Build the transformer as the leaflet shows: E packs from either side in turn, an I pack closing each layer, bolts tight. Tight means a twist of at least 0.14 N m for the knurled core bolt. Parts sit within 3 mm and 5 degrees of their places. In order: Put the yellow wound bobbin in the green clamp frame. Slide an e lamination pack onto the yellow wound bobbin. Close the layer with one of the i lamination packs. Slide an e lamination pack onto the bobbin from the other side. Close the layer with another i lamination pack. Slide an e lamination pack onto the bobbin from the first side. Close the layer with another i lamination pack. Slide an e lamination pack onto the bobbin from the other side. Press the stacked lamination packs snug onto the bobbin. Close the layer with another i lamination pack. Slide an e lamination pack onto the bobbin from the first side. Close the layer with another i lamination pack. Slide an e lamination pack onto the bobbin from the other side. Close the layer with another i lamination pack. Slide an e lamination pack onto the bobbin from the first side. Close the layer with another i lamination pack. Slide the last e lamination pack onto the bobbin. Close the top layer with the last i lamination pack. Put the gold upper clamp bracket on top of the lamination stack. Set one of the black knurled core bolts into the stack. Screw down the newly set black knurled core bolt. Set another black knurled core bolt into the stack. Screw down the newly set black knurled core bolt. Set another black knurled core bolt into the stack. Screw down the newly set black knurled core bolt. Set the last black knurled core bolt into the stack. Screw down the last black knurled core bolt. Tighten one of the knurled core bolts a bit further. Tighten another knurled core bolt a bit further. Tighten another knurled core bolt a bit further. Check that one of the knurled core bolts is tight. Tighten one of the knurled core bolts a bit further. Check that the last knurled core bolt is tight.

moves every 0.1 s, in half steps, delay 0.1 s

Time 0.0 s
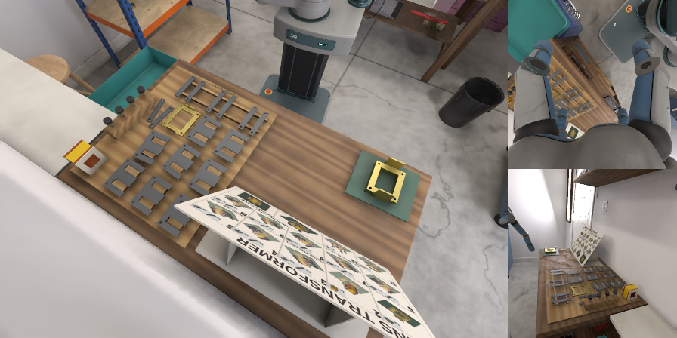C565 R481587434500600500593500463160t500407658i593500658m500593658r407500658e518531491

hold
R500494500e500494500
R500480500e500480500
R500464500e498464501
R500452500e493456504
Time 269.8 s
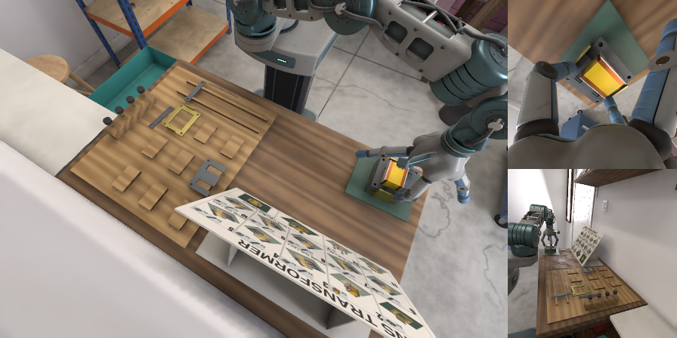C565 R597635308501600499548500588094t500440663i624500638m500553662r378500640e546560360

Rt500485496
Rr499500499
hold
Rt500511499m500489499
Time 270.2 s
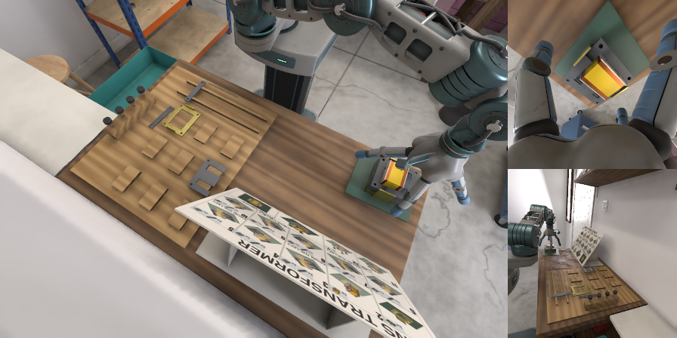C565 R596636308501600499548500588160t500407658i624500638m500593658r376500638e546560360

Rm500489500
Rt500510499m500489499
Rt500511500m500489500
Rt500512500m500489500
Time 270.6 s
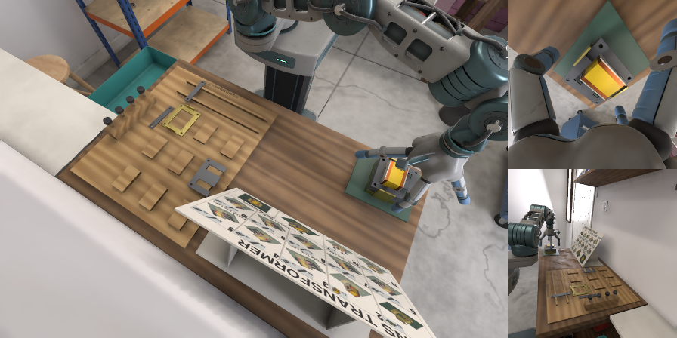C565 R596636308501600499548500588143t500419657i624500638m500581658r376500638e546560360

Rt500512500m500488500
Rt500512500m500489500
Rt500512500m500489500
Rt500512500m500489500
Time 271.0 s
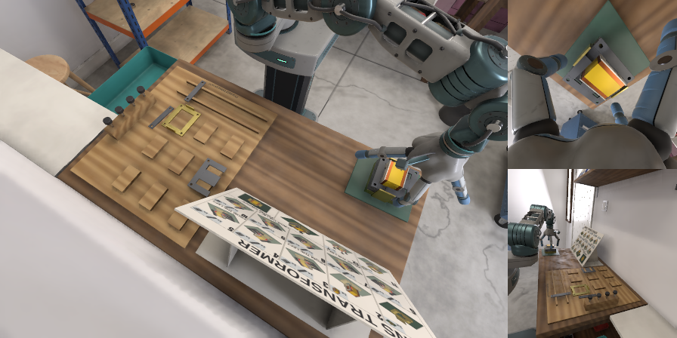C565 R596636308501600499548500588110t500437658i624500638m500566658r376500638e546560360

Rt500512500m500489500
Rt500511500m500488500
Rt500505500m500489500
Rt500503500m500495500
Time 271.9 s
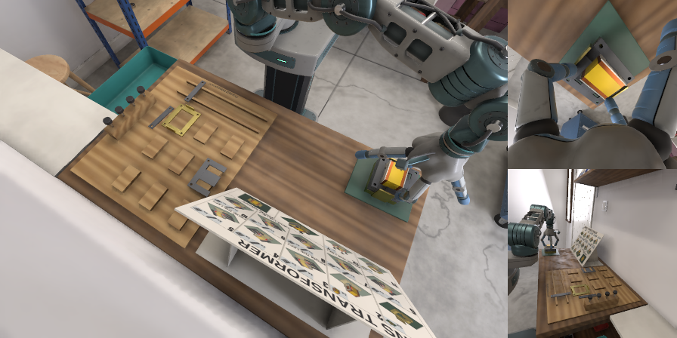C565 R596636308501600499548500588076t500452657i624500638m500548657r376500639e546560360

R510496497
R524496488
R537498483
R544500478501500502500
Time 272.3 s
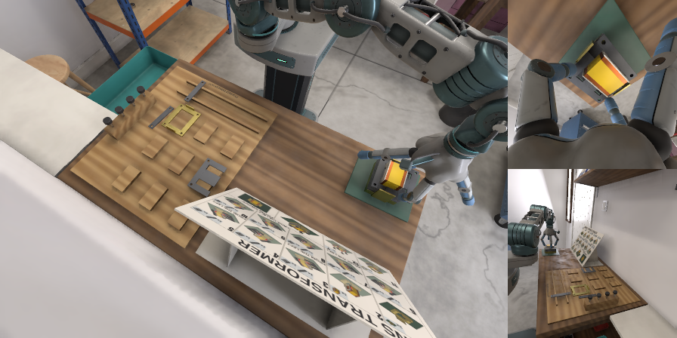C565 R599635307501600499548500588078t500451658i625500637m500548658r375500637e549561359

R538506480
R526516487
R507520497498500501500
R493514503
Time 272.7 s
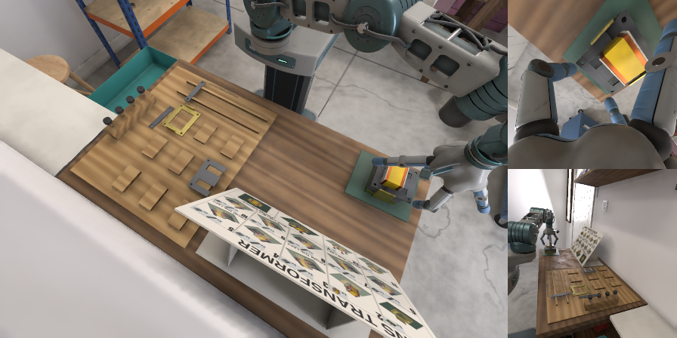C565 R607637303500600500548500588078t500451658i625500637m500548657r375500637e557565355

R482508509
R476502512
R478500510
R485500507
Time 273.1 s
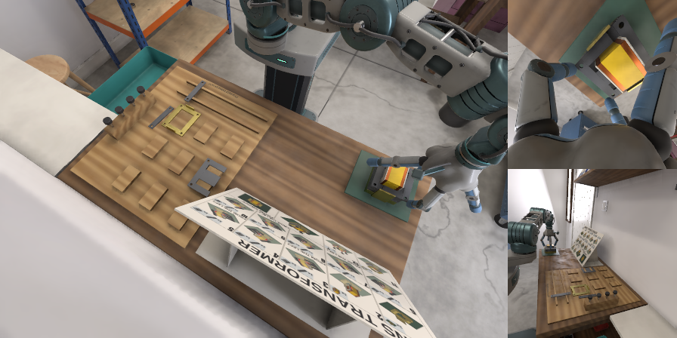C565 R604639304500600500548500588078t500451658i625500637m500549657r375500637e555565357

R491500505
hold
hold
hold
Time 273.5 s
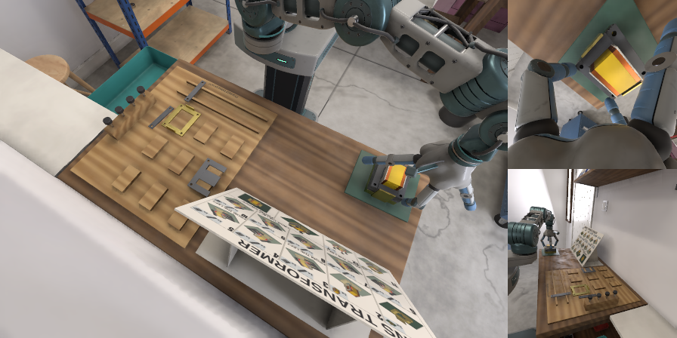C565 R602639305500600499548500588078t500451658i625500637m500549657r375500637e552563358

R502496499t500497500m500503500
R503490497
R505474496500502500500t500497500m500503500e503498500
R500458500500506500500t500499500m500501500e500494500
R478446508500518500500e479472509
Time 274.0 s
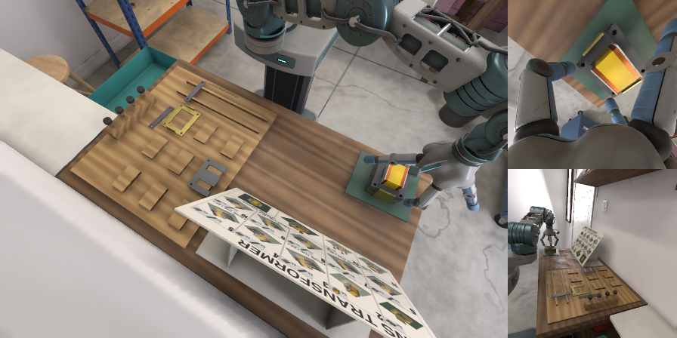C565 R602636305500600500548500588083t500449658i625500637m500551657r375500637e553563357

R450442520500532500500e452456521
R421452536500550500500e427446536
R405464548500560500500e413444548
R396480556502564499500
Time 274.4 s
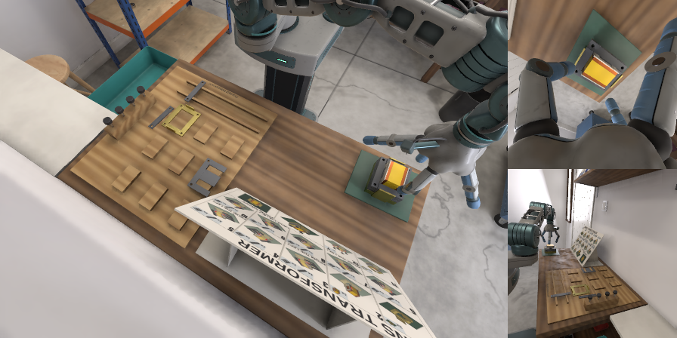C565 R593625309500600499568501574083t500449658i625500637m500551657r375500637e543555362

R396490559502566499500
R394500560503566500500
R395504562503566500500
R395504562503564500500
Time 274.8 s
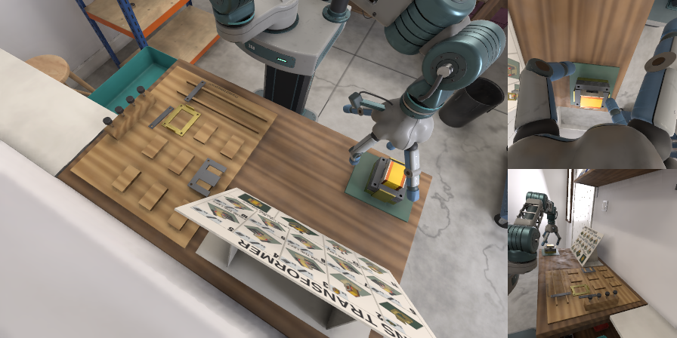C565 R570622321500600499594500533083t500449658i625500637m500551657r375500637e524544375

R395504562503562500500
R397508563503562500500e433472567
R398510565503562500500
R398510565503560500500
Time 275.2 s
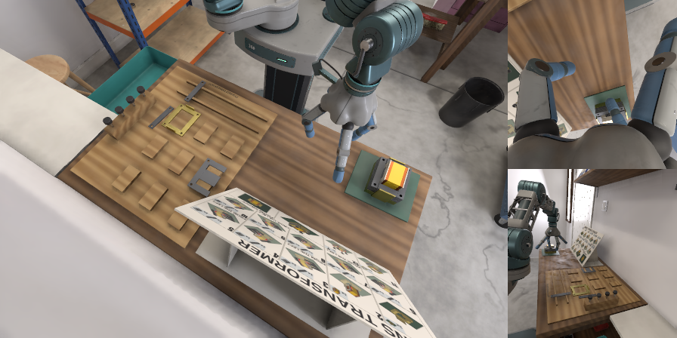C565 R548624334500600499599500486083t500449658i625500637m500551657r375500637e508535391

R397510563503560500500
R397512563503562500500
R397510563501562502500
R395510562500562500500
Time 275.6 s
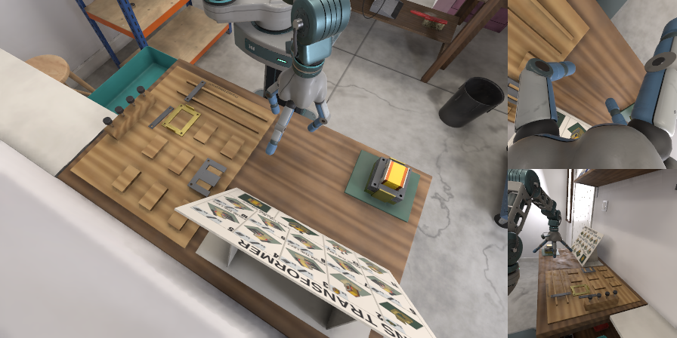C565 R525626348500600500582500442083t500449658i625500637m500551657r375500637e495529406

R397512560502562499500e460486568
R397510560503562500500e466490566
R398508562501562502500
R397506560501562502500
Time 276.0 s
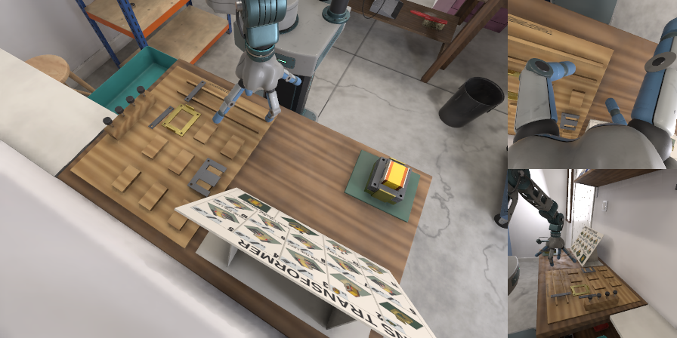C565 R503629362500600500546500411083t500449658i625500637m500551657r375500637e487525421

R395506562503564500500
R397506560500564500500
R397506557500562500500
R400510558501560502500
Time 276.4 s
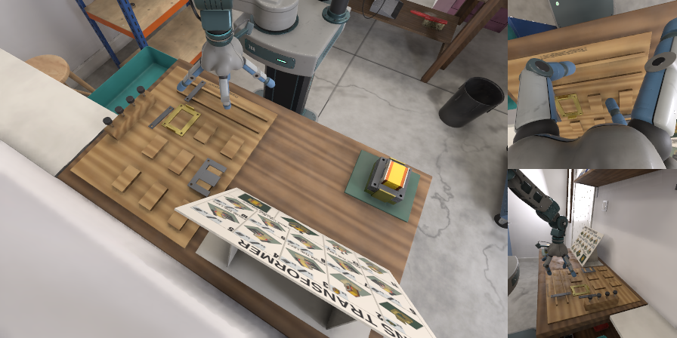C565 R478630376500600499494499400083t500449658i625500637m500551657r375500637e479522436

R405516554501558502500
R420524544500548500500e485510520
R439530536500538500500
R464528522501524502500
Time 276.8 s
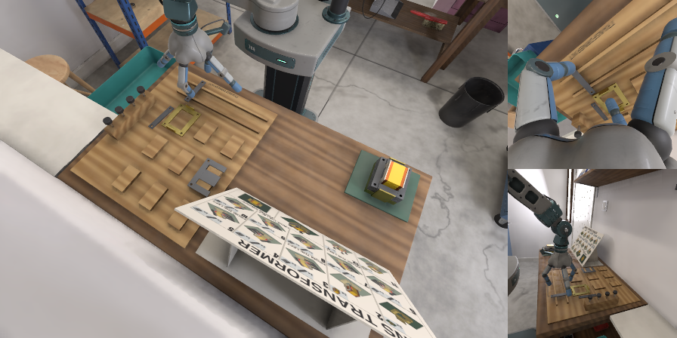C565 R460633386500600500459500409083t500449658i625500637m500551657r375500637e476523440

R480520511501512502500
R493510503
hold
hold
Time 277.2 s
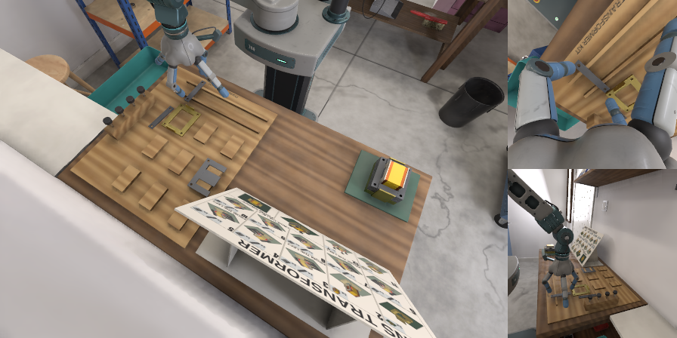C565 R455638390500600500448500415083t500449658i625500637m500551657r375500637e474524439

hold
R500500500
R500502500
R502508499
R502514499
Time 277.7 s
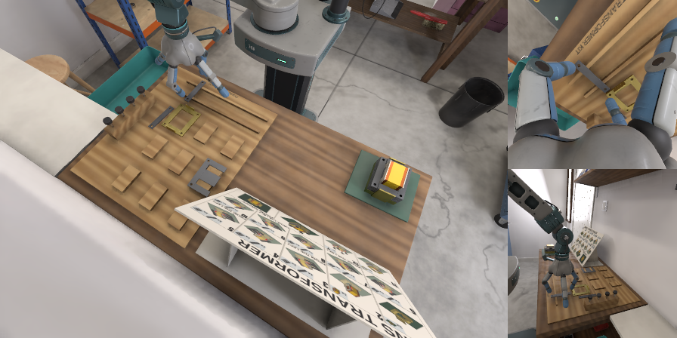C565 R455638390500600500448500414083t500449658i625500637m500551657r375500637e474524439

R502524499
R502530499
R502524499
R503514500
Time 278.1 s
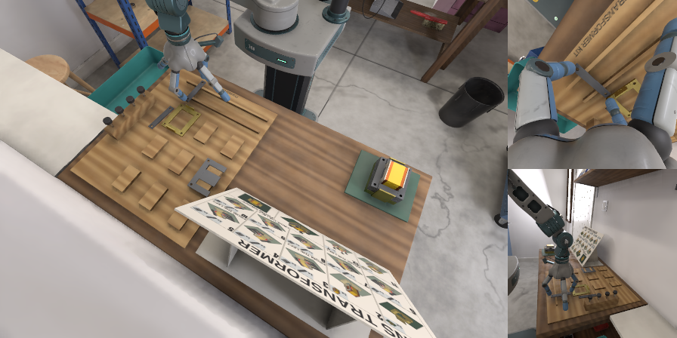C565 R455643389500600500448500414083t500449658i625500637m500551657r375500637e473526436

hold
R500502500
Rt500501500
hold
Rt500506500m500494500
Rt500512500m500488500
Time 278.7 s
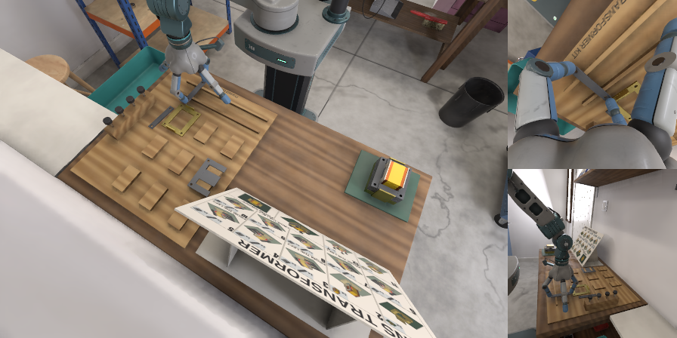C565 R456645389500600500448500414083t500449658i625500637m500551657r375500637e473527435

Rt500512500m500488500
Rt500512500m500488500
Rt500504499i499500501m500495499r501500501
Rt500509497i497500503m500486496r505500505
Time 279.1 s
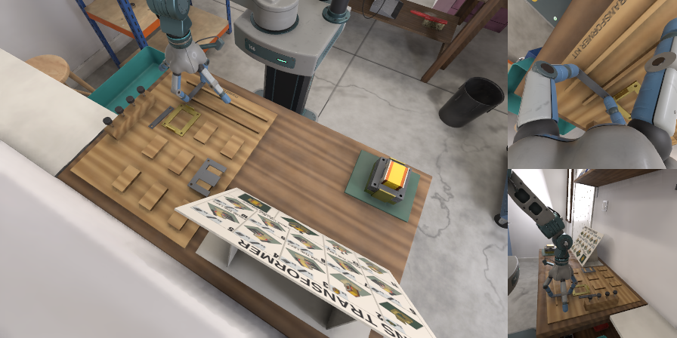C565 R456644389500600500448500414072t500455659i625500638m500546658r375500637e473526435

Rt500515495i493500506m500478493r507500506
R500504500t500516495i493500506m500476493r507500506
Ri493500506m500476493r507500505
R500500500i493500505r507500505
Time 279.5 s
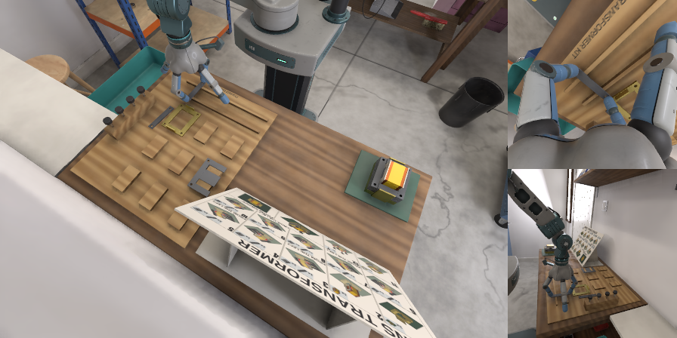C565 R456644389500600500448500414072t500455658i618500643m500546658r382500643e473526435

R500496500i493500505r507500505
R502490499i493500505r507500505
R509472495i493500505r507500505
R524458488i493500505r507500504
